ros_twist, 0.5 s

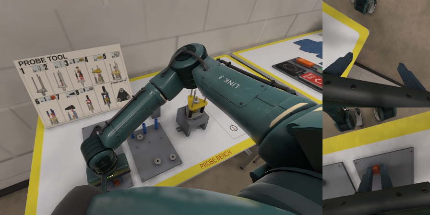R 325 25 823, 0 0 -100, 1 100 0, 18. L 278 361 967, 0 -1 -100, -29 96 -1, 110. Base. Head -26 46. Camera 102 -35 1358, 63 -30 -72, -43 -90 0

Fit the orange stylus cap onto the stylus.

right_twist: {linear: {x: 0.001, y: 0.002, z: 0.027}, angular: {x: 0.00, y: 0.00, z: 0.00}}
right_gripper: {position: 0.000}
left_twist: {linear: {x: 0.000, y: 0.000, z: 0.000}, angular: {x: 0.00, y: 0.00, z: 0.00}}
left_gripper: {position: 0.110}
cmd_vel: {linear: {x: 0.000, y: 0.000}, angular: {z: 0.000}}
head: {pan: 0.00, tilt: 0.00}
